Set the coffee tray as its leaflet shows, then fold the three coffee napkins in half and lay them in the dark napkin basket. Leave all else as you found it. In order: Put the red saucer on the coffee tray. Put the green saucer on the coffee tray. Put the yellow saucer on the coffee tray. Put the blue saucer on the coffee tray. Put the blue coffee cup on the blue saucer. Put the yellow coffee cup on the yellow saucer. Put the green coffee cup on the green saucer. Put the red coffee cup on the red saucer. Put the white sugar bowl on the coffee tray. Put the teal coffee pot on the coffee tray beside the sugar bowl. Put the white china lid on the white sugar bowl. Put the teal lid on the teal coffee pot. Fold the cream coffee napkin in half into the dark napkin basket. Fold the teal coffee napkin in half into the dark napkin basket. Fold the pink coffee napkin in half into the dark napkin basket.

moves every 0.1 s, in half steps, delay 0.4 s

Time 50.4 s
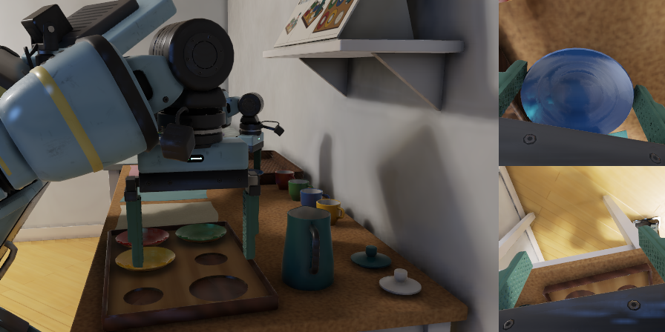C512 R486550377500600500402500481110e422528351 L502577610500600500468500405107e426534618

L489502412e514500487
L491502412500498500500
L492500414500498500500
L490502416
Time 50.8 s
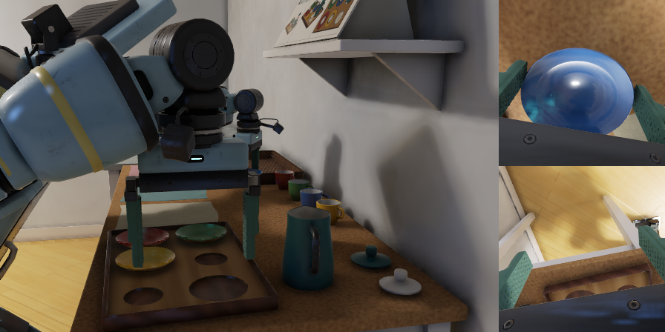C512 R486550377500600500402500481110e422528351 L500576593500600500470500405107e428535617

L488500417500496500500
L488498415500496500500
L488498415
L488500415498498502500e526498466
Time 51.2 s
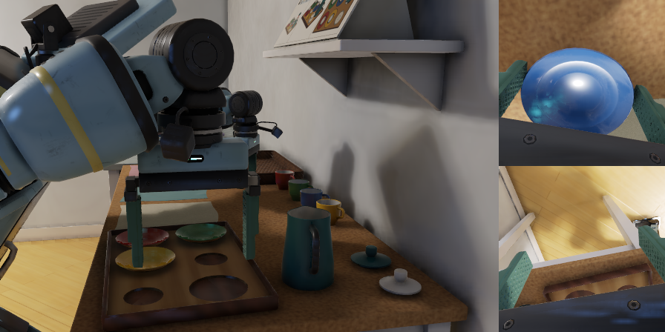C512 R486550377500600500402500481110e422528351 L498576574500600500472500404107e433535612

L488500415498496500500e529494462
L488498415500496500500
L488498417
L490498416500498500500
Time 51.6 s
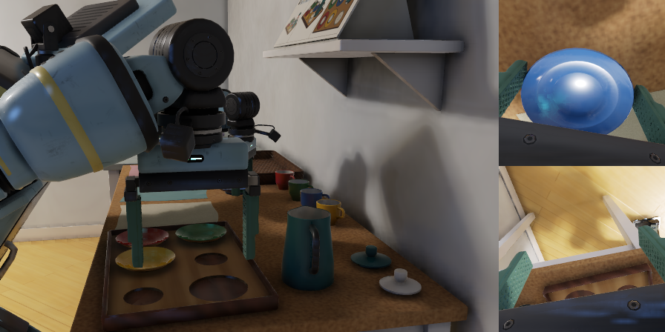C512 R486550377500600500402500481110e422528351 L496576556500600500474500403107e439536605

L490498416500496500500
L490496416
L490496416498498500500e526494444
L490498416498498500500e524492443
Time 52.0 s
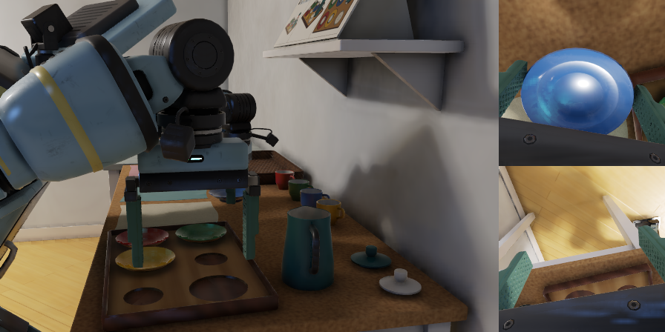C512 R486550377500600500402500481110e422528351 L493576537500600500476500403107e445536596

L492502414500496500500
L493502412
L491502412500498498500
L491502412500498498500
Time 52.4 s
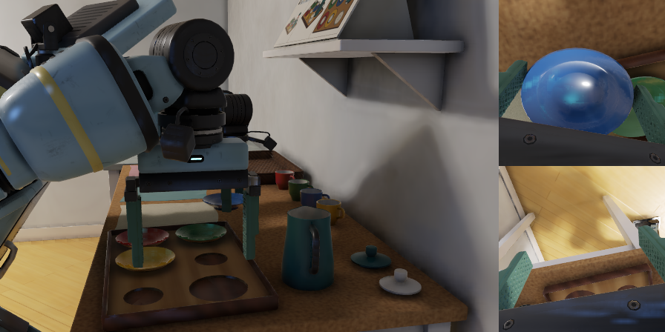C512 R486550377500600500402500481110e422528351 L491575521500600500478500402107e450535586

L490502414500496500500
L490500414e506490427
L490498414498498500500
L490500416498498500500
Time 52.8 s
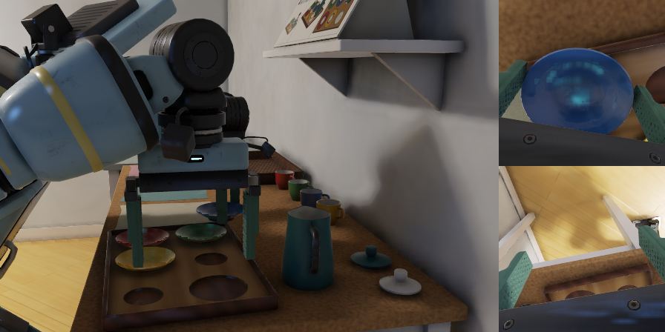C512 R486550377500600500402500481110e422528351 L490576502500600500481500402107e454535571

L492508426
L495516442500498498500
L498524466
L499528486
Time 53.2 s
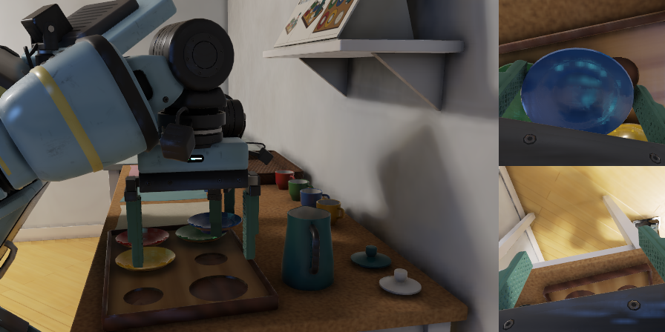C512 R486550377500600500402500481110e422528351 L487576483500600500483500402107e456534555

L500526500
L500522502
L500512502
hold
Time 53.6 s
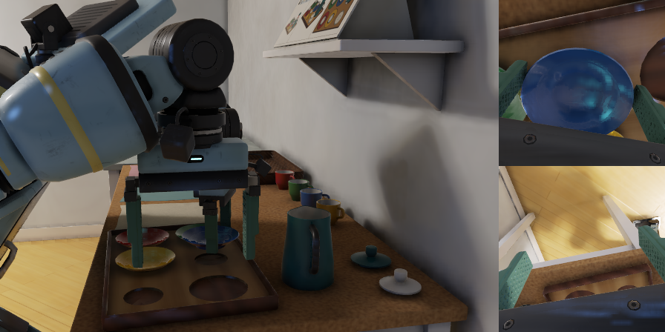C512 R486550377500600500402500481110e422528351 L486581473500600500484500401107e455536543

hold
L498506500
L498510500
L500512502
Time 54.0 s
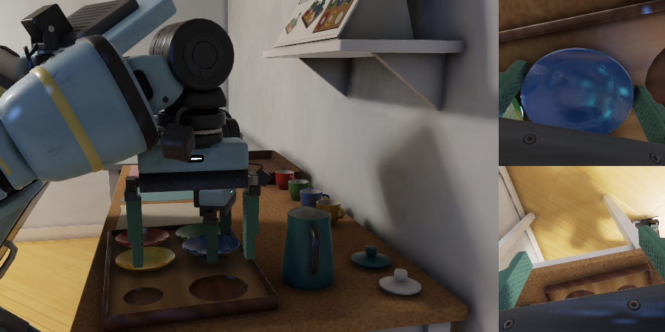C512 R486550377500600500402500481110e422528351 L487584473500600500484500401107e455538543

L500512502
L500512500
L500510500
L500506500
hold
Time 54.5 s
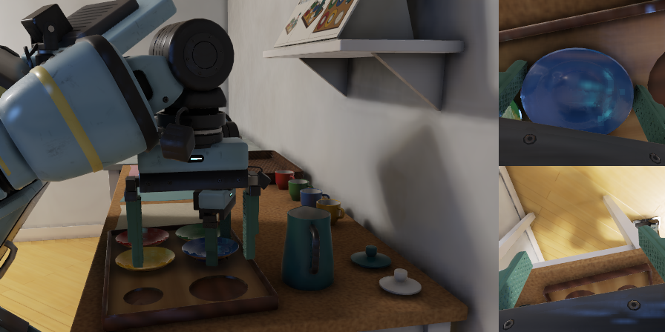C512 R486550377500600500402500481110e422528351 L486586473500600500484500401107e455539544

hold
L500502500500500500514
hold
hold
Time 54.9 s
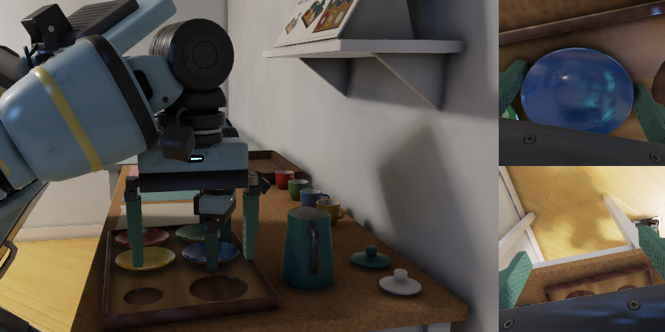C512 R486550377500600500402500481110e422528351 L486588473500600500484500401107e455540544

hold
hold
hold
L504496499
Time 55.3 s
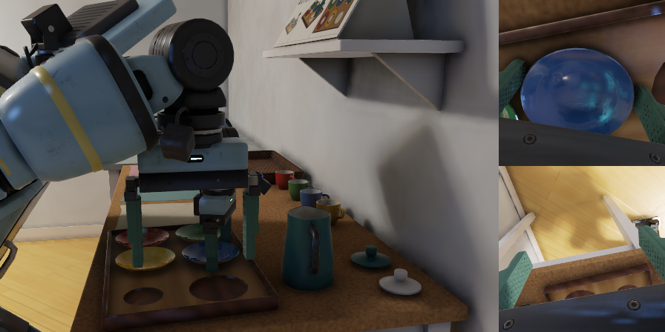C512 R486550377500600500402500481110e422528351 L486588473500600500484500401110e455540544

L508490498
L506482499
L502476502e502480500
L504472509
L510468520
L518468539
L525470556
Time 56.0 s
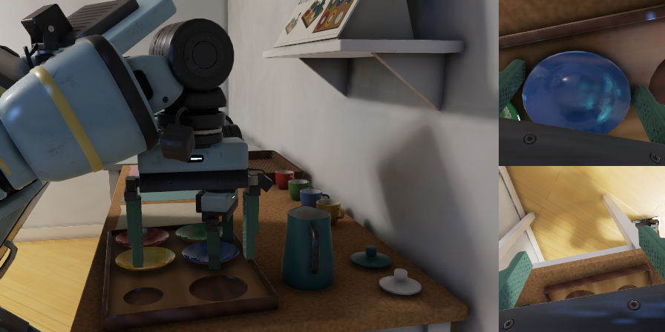C512 R486550377500600500402500481110e422528351 L487585473500600500484500401110e455538543

L527472566
L529470568
L534474571
L539480576501498496496e498486551
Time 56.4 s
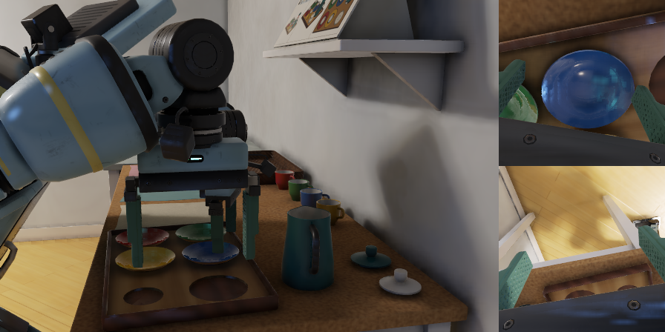C512 R486550377500600500402500481110e422528351 L490579479501600500484500401110e456534549

L542488582500496490500e496486562
L545494585499496486493
L547500587499498486500
L549500588497498484496
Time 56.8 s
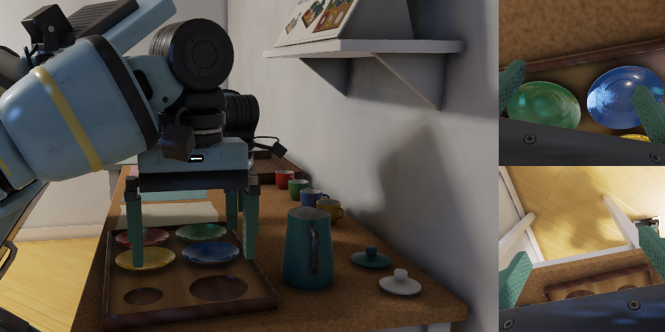C512 R486550377500600500402500481110e422528351 L497573495501600500484500401110e456532560

L551502588497496484500
L554502589499496484497
L553502588499498484500
L551502588499496484497e483498548
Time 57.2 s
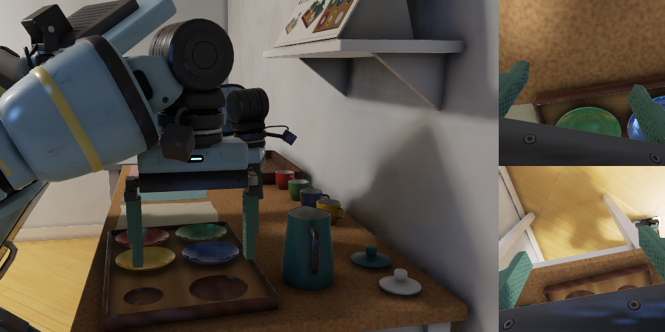C512 R486550377500600500402500481110e422528351 L507572513511599499486501401099e453531575

L551502588499496484500
L552500590499496484496
L551504588499498484500
L551504586497498484500
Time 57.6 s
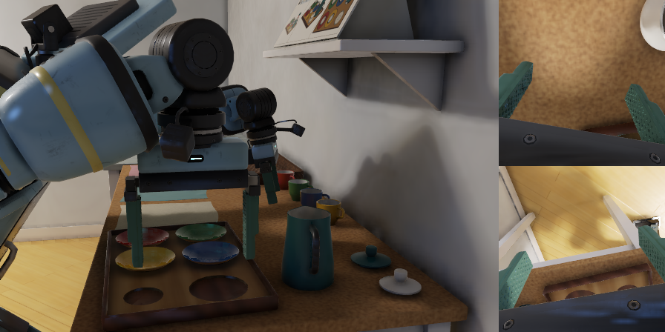C512 R486550377500600500402500481110e422528351 L517572530521598498488500401096e451533584

L550504582497496484500
L546508573499496486500
L538520548500498490500
L529530523499500494503
